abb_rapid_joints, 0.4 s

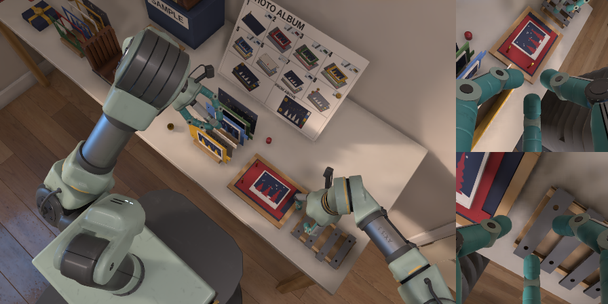R joints 100 47 -105 117 -107 86 -49, 432 -186 864, -3 16 -99, 2 -99 -16, 44, tips 0 -30 147, 26 15 147, -26 15 147. L joints 145 -16 143 127 44 104 139, 408 138 1035, 17 -72 -67, -38 -67 63, 19, tips 0 18 147, 15 -9 147, -15 -9 147. Torso joints 280. Base. Camera 84 -161 1802, 33 26 -91, 65 -76 2
T_ROB_R: MoveAbsJ [100.5,47.4,-105.4,117.1,-107.4,85.8,-48.6], vmax, fine, tool0;
T_ROB_R: g_MoveTo 44.4;
T_ROB_R: Set_thumb [0.0,-30.3,146.6];
T_ROB_R: Set_index [26.0,15.2,146.6];
T_ROB_R: Set_middle [-26.1,14.9,146.5];
T_ROB_L: MoveAbsJ [145.3,-16.3,142.9,127.3,44.3,103.5,139.5], vmax, fine, tool0;
T_ROB_L: g_MoveTo 19.3;
T_ROB_L: Set_thumb [0.0,17.7,146.8];
T_ROB_L: Set_index [15.4,-8.8,146.6];
T_ROB_L: Set_middle [-15.3,-8.7,146.7];
Set_torso [280.5];
Set_base [0.0,0.0,0.0];

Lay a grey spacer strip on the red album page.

T_ROB_R: MoveAbsJ [103.4,44.1,-109.5,120.5,-114.1,91.1,-42.5], vmax, fine, tool0;
T_ROB_R: g_MoveTo 44.3;
T_ROB_R: Set_thumb [0.0,-30.7,146.6];
T_ROB_R: Set_index [26.7,15.1,146.6];
T_ROB_R: Set_middle [-26.3,14.9,146.5];
T_ROB_L: g_MoveTo 19.7;
T_ROB_L: Set_thumb [0.0,17.8,146.9];
T_ROB_L: Set_index [15.6,-9.0,146.8];
T_ROB_L: Set_middle [-15.6,-9.0,146.8];
